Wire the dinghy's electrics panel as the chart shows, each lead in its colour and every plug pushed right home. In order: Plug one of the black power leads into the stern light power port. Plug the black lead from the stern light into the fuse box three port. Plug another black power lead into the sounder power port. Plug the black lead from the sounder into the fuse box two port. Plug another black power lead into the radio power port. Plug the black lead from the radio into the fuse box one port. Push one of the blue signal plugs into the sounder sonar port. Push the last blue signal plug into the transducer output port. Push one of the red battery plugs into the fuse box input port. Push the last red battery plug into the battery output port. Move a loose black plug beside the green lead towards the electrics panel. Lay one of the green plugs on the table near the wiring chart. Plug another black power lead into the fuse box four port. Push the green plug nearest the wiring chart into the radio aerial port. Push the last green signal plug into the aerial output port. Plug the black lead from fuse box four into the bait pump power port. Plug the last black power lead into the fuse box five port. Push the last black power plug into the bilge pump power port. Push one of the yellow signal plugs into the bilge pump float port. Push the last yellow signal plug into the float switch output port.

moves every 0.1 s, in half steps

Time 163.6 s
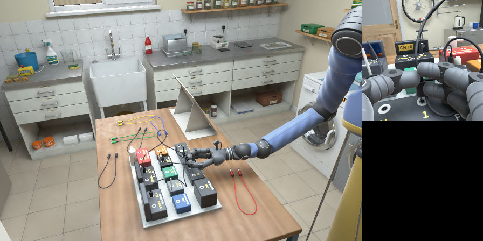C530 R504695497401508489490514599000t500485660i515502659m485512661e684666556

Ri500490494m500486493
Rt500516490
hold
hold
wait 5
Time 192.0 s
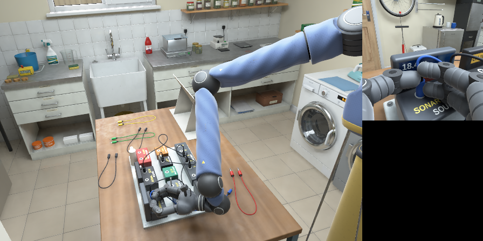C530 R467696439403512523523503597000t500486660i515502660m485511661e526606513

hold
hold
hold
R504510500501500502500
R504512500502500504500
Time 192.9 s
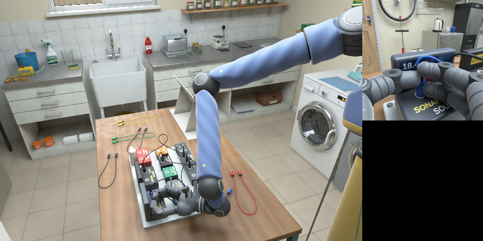C530 R467696439403508523523503597000t500486660i515502660m485511661e526607512

R503506501500500500500t500515490
R503502501t500510493i500496496m500492495
R501502502t500501497i500508499m500501498
R504500500t500494500i500516501m500507500
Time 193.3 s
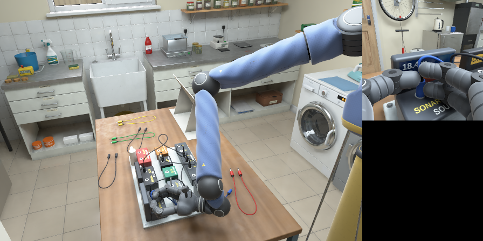C530 R467696439403509523523503597002t500485659i515506659m485512659e526607512

R519488497t500493500i500517501m500508500
R533472495t500493500m500508500
R537458493t500497499i500505500m500504500
R537454493t500500499i500501500m500501500
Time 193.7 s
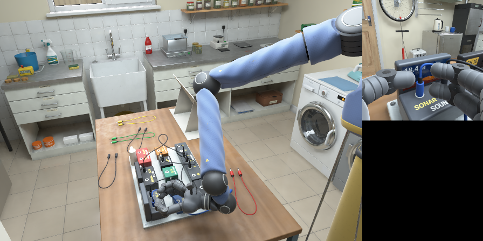C530 R473690438403509523524503597019t500478659i515520660m485520660e528608517

R533452495496500500500
R530454497487498497500
R523458506472498494500
R519462515460498491500
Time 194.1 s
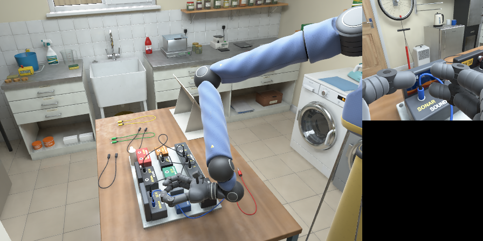C530 R479682438403516520523517596018t500479658i515520660m485520660e529605526

R515462522448500485500
R515464522441500480500
R513470518448500481500e497422553
R510476515462502485500
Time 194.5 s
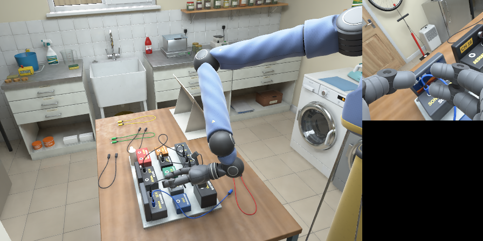C530 R481676443407535510528550582018t500479658i515520660m485520660e530591539

R508480512466502485500
R507480510469502486500
R507484505478504491500
R507488505486504494500
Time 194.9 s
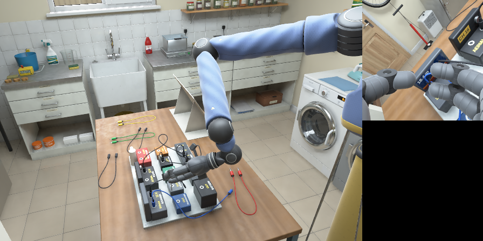C530 R482673445410543504534563570018t500479658i515520660m485520660e529580544

R507490505490502494500
R507490501490502494500
R507490501488502495500
R507488501488502495500
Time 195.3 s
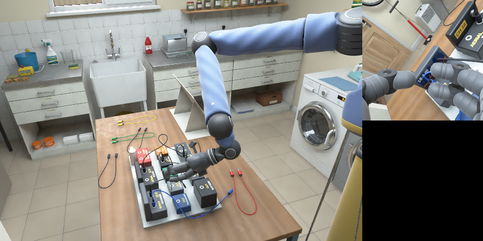C530 R483672446412547501537567564018t500479658i515520660m485520660e528573544

R506486499488502495500
R508490503490504494500
R506490504490504494500e491444491
R509492505488502495500e489428487
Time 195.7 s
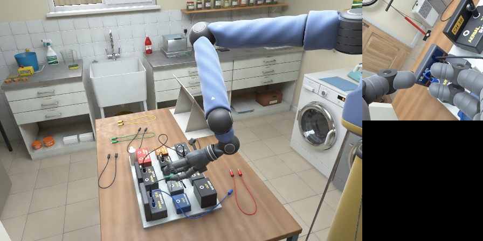C530 R483671447414550499540571558018t500479658i515520660m485520660e526563543

R507486501488502495500e492426493
R508484507481504489500e511436526
R511480508472508485500e530454561
R513478509469508482500e548486588
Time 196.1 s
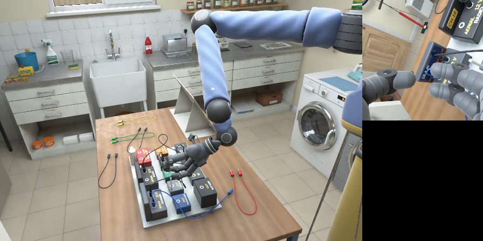C530 R484669449418557494549576543018t500479658i515520660m485520660e528551549

R514474511464508482500
R513472514455512475500
R515466517446516466500
R520468522444520463500
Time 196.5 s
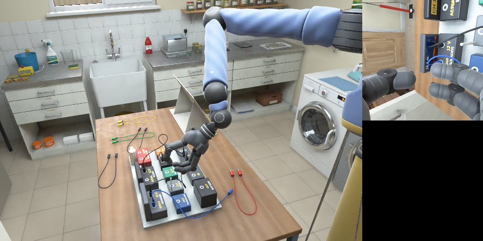C530 R487664452430568480568573509018t500479658i515520660m485520660e542552570

R523470529446524462500
R524474535452530461500
R525480541457536459500
R528488549463544460500
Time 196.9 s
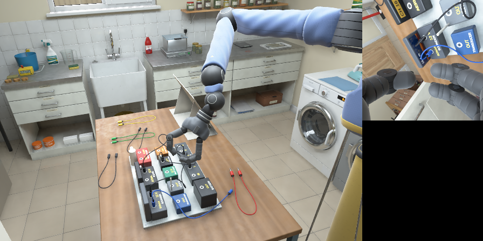C530 R493660460444577470582546467018t500479658i515520660m485520660e560555588

R530494557470550461500
R533500562478554464500
R536502565484560468500
R537502566487564469500
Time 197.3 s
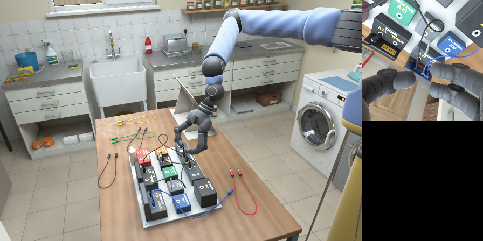C530 R501661474454586477567517428018t500479658i515520660m485520660e569557595

R534502566490564470500
R532504565491564473500
R532504565493566477500
R533504562496564478500
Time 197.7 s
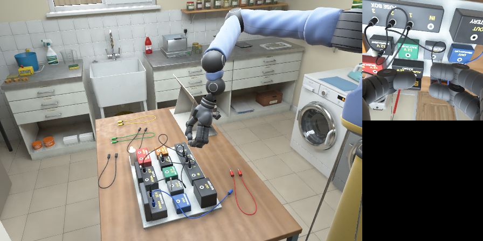C530 R508662488463592489527500404018t500479658i515520660m485520660e572557597

R527502556497560481500
R522502545500548487500
R515500531501532493500
R508498516502518495500
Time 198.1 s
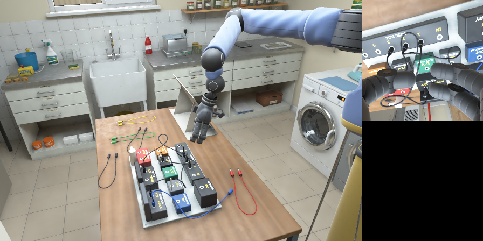C530 R512663496469595498496496400018t500479658i515520660m485520660e572557597

hold
hold
hold
R504496500501500502500
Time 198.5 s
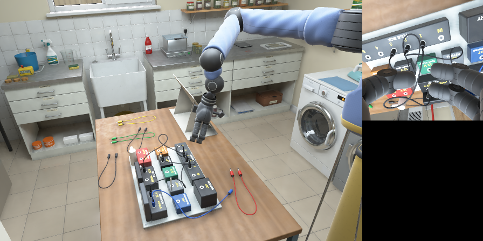C530 R512663496470595499495497400018t500479658i515520660m485520660e571556597

hold
B501503499
B504510496
B507519491
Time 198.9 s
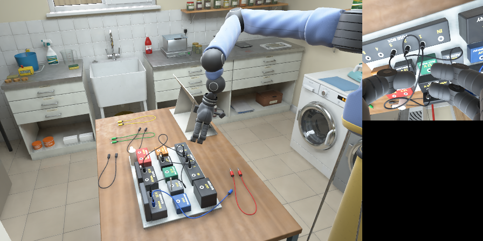C530 R513664496469595499494497400018t500479658i515520660m485520660e572556595

B510529486
B514538482
B517545478
B519552475
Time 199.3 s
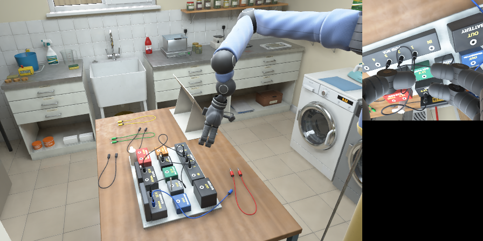C530 R523663488469595501488497401018t500479658i515520660m485520660e585556585

B520556473
B522560470
B523562469
B523562470
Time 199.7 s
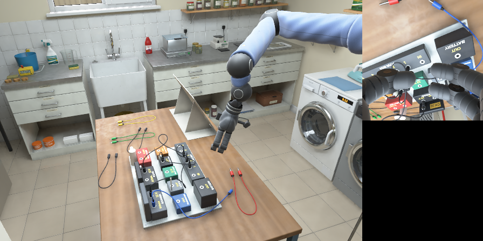C530 R536663477470595504479497402018t500479658i515520660m485520660e607556569

B522560471
B521557472
B519552475
B517547477
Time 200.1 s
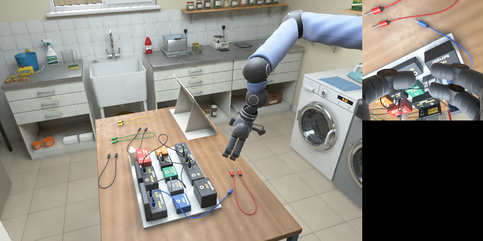C530 R546663466470595507471497404018t500479658i515520660m485520660e626556551

B514539481
B511530486
B508521490
B504511494
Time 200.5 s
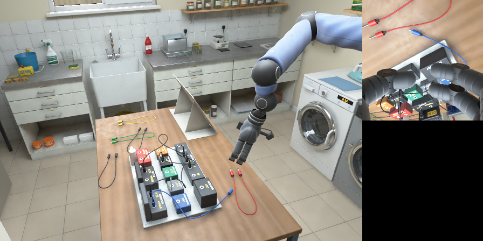C530 R551663460470595508467497406018t500479658i515520660m485520660e636557541

hold
hold
hold
hold
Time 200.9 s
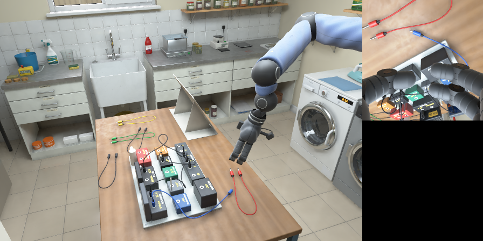C530 R551663461470595508467497406018t500479658i515520660m485520660e637557540

hold
R505510502496518500500t500496500i500504500m500504500
R509530509488536499500
R510544515482554500500
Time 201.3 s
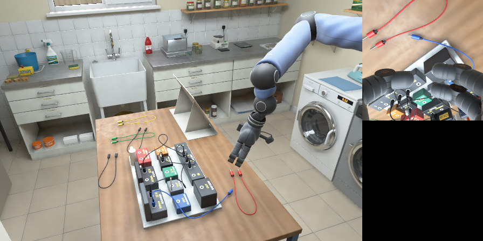C530 R552668462472596508450492414024t500476658i515523660m485523660e636556540

R511552517476568501500
R510552515471574501500e523506506
R509548513471578501500e524508508
R508542512470578499500e526510507
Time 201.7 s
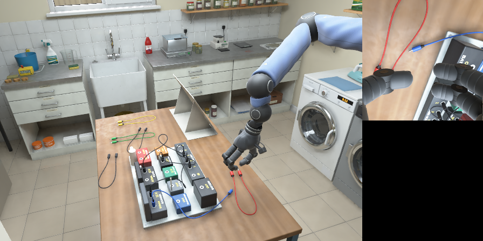C530 R553680465475597503411479460026t500475658i515523660m485523660e638557541

R508540512470578497500e526506507
R509544513469574495500e526506507
R506544517470574493500e523506506
R507548519471574490500e515506504
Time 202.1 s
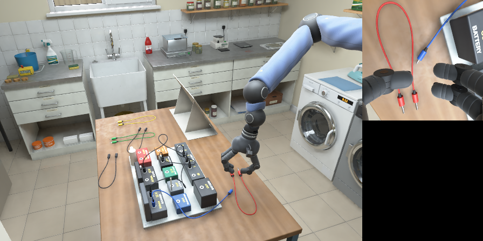C530 R554690469480598494404481521026t500475658i515523660m485524660e642558542

R507550519475568490500e505502502
R509546518482552491500e495496498
R507532514488536493500e490488498
R505516506494520496500e492492497
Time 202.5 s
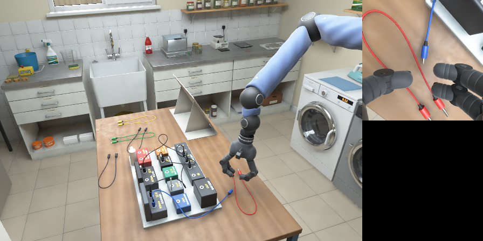C530 R555700473483598489417492556026t500475658i515523660m485524660e641557541

R504502500
R504496498
hold
hold
hold
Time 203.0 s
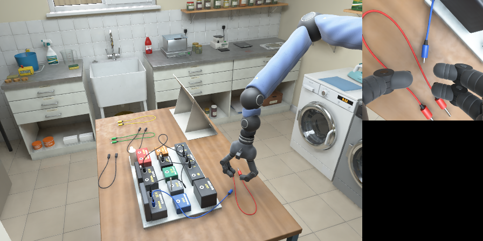C530 R555700472483598488418492556026t500475658i515523660m485524660e641557541

R504496498
hold
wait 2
R488514486505502493500
R473534473508504485500
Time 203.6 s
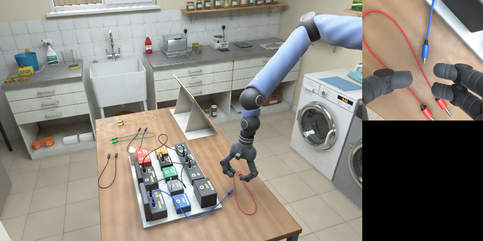C530 R555702471485598490418493556026t500475658i515523660m485524660e636557540

R460544464513504480500
R460546464515506481500
R472544469511504486500e400522442
R485536483506502490500e444532463
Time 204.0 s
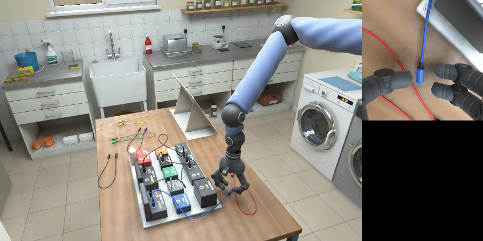C530 R546712465497600498419499559026t500475658i515523660m485524660e610558528

R498534492e460526473
R499534494
R500520496
hold
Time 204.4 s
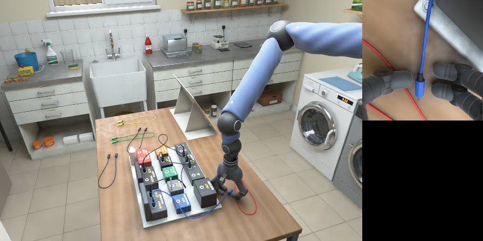C530 R546718464500600500419500559025t500475658i515523659m485523659e604561524

hold
Rm500500501
Rt500505501i500498501m500498501
Rt500506501i500496501m500496501
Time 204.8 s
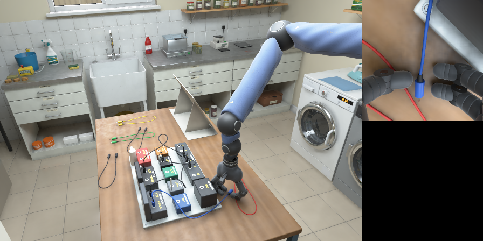C530 R546718464500600500419500559025t500476658i515523659m485523660e603561524

Rm500496501
Rt500504500i500495500m500495500
Rt500503500i500495500m500495500
Rt500503500i500495500m500495500
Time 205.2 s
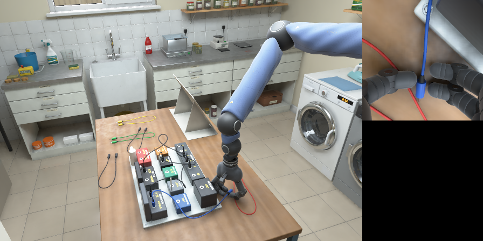C530 R546718464500600499419500559014t500481659i515518660m485518660e603561524

Rt500503500i500495500m500495500
Rt500504500i500495500m500495500
Rt500499500i500495500m500500501
Ri500495500m500501500
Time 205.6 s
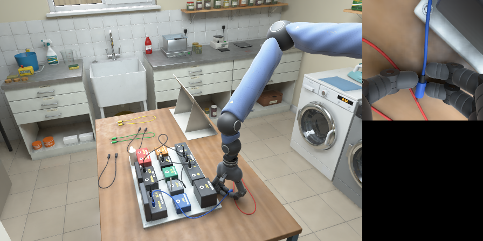C530 R546718464500600499419500559008t500482659i515512660m485514660e603561524

Ri500495500
Ri500495500
Ri500495500
Ri500495500
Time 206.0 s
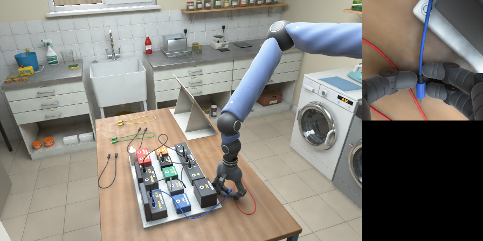C530 R545718464500600500420500559007t500481658i515508660m485515660e603561524

Ri500495500
Rt500505498i500497498m500497499
Rt500511495i500494496m500492497
Rt500515492i500491493m500488494
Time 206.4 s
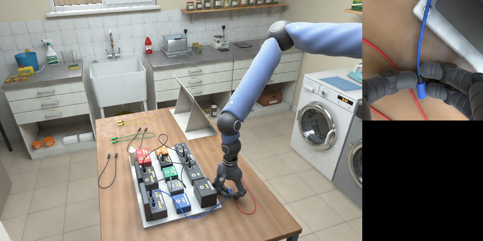C530 R545718464500600500419500559005t500483658i515505659m485514660e603561524

Rt500514493
Ri500491495
hold
hold
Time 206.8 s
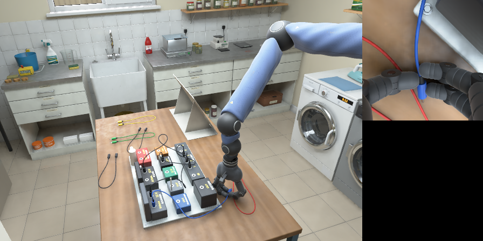C530 R546718464500600500419500559002t500485657i515504659m485514659e603561524

R504484500m500488495
R504468500
R502456499t500510495i500493496m500490496
R502450499t500509496i500494497m500491496
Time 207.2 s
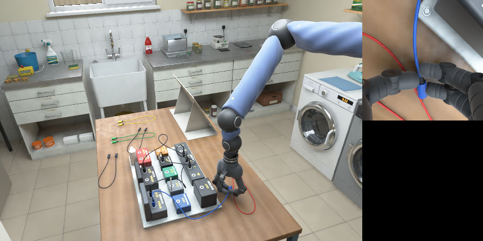C530 R546713464500600500419500559002t500485657i515504659m485514660e606560526

R503450496500500504500
R502450495498500510500t500511495i500493496m500489495
R501450488493496521500t500510495m500490495
R500448482491494536500i500493496
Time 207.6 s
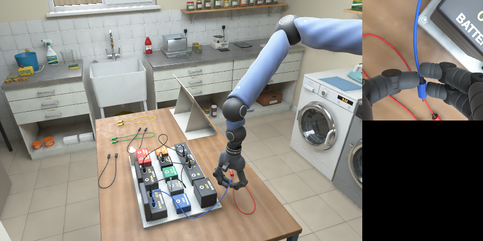C530 R545702463491600497419494558002t500485658i515504659m485515660e616557531

R499446476488492548500t500511494i500492496m500489495
R497442470486490558500t500512493i500491495m500488494e624486548
R495446471485494556500t500513492i500490494m500487493
R495452471487498551500
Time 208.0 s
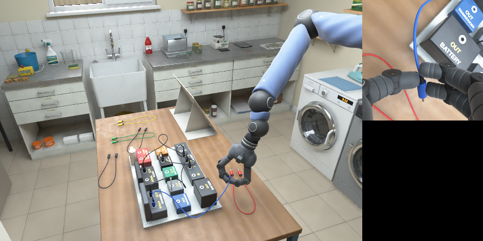C530 R543690457455589488423469555001t500485658i515504659m485514660e638554541

R493462472487500546500
R488464470487502542500
R487466469486504540500
R485468465485508538500
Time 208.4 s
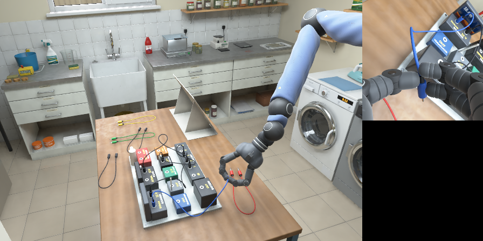C530 R539682450431570482436452560001t500485658i515503659m485514660e644553542

R484470463484510535500
R480470459483512533500
R477472458482514531500
R474476455480516528500
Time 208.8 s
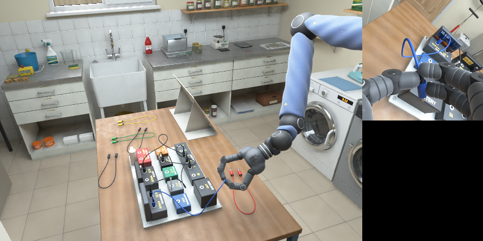C530 R534675442415550482453447571001t500485658i515503659m485514660e629558537

R472476451478516528500
R469476451476518528500
R466478448473520527500
R466482448473520527500e380578405
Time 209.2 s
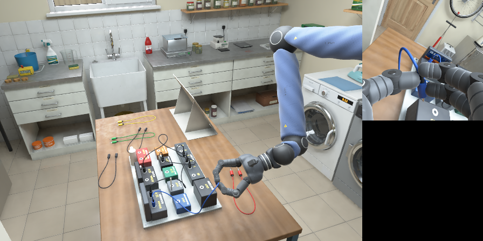C530 R526670431406531485472455585001t500485658i515503659m485514660e604569523

R470488461480518519500e424570431
R476496478487516511500e473558464
R482500486489514505500e498554483
R483498488491514504500e510550493
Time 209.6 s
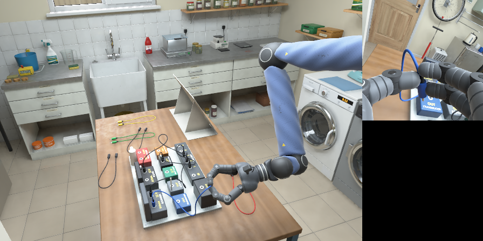C530 R520669426403522493485465592001t500485657i515503659m485514660e595581514

R481498489493512504500t500511494i500492495m500488494e513548494
R480500487491510504500t500510495i500493496m500489495e519548497
R483500488491510504500t500509496i500494497m500490496e521550498
R484498490493510504500t500510495i500493496m500489495e521546498
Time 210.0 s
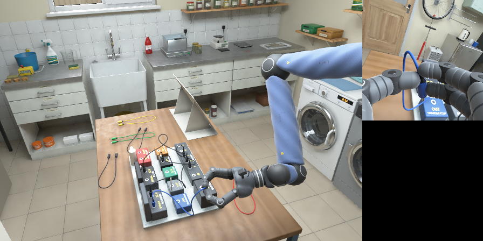C530 R515669424402519500494471595001t500485658i515503660m485515661e599593513

R482496491493512504500t500509495m500490495e522548496
R479500494490514503500t500510495m500489495e525556492
R475506499491518500500t500511494i500492495m500488494e525564488
R470508499491520500500t500510495m500489495e529574481
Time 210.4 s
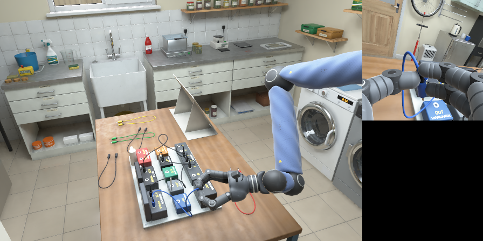C530 R509670424402519509505477597001t500485658i515503660m485514661e604606510

R470508499491520500500t500512494m500488494e535582476
R473508500492520502500t500514493i500490494m500486493e540586472
R473508500492522502500e546600462
R471508501492524502500t500513492e552614448
